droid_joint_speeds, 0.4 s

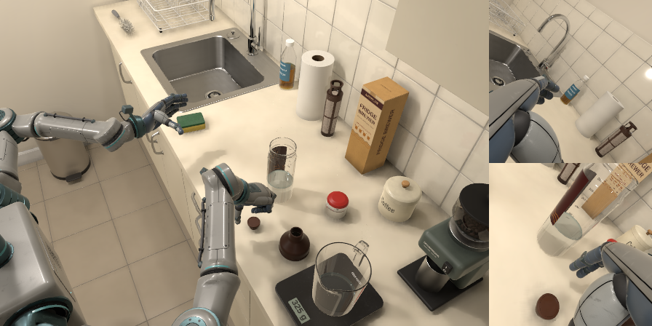R joints 110 41 81 98 -81 -86 86, 610 -97 75, -1 0 -100, 100 0 -1, 88, tips 15 -3 123, 23 100 120, 6 101 123, -8 31 77, -19 32 70. L joints 112 79 77 131 3 64 -32, 599 219 213, 81 -56 -15, -57 -82 0, 93, tips 15 34 107, 21 -127 102, 4 -128 106, -12 -128 103, -31 -122 80. Torso joints 730. Camera 216 -614 916, 41 58 -71, 81 -58 0

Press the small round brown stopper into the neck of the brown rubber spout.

[-0.08, 0.00, -0.09, 0.04, -0.16, 0.14, 0.04, 0.27, 0.000, 0.011, 0.001, 0.000, -0.006, 0.000, 0.000, -0.006, 0.000, -0.001, 0.001, 0.001, 0.000, 0.000, 0.000, 0.00, 0.00, 0.00, 0.00, 0.00, 0.00, 0.00, 0.00, 0.000, 0.000, 0.000, 0.000, 0.000, 0.000, 0.000, 0.000, 0.000, 0.000, 0.000, 0.000, 0.000, 0.000, 0.000, 0.000]
